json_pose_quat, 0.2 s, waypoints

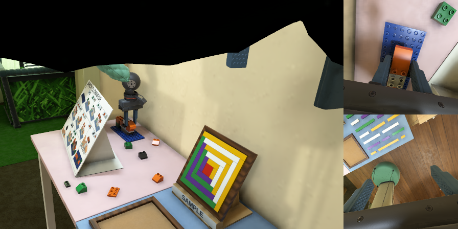R 599 -433 618, 0 0 -100, 0 -100 0, 110. L 739 668 77, 0 0 -100, -96 -27 0, 36. Base. Camera 423 -633 672, 35 86 -38, 93 -35 6
{"right": {"position": [0.599, -0.433, 0.618], "rotation": [0.000, 1.000, 0.000, -0.001], "gripper": 0.110}, "left": {"position": [0.739, 0.668, 0.077], "rotation": [0.001, 0.796, -0.605, 0.000], "gripper": 0.036}, "base": [0.000, 0.000, 0.000]}

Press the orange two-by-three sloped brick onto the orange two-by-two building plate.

{"left": {"rotation": [0.002, 0.796, -0.605, 0.000], "gripper": 0.050}}
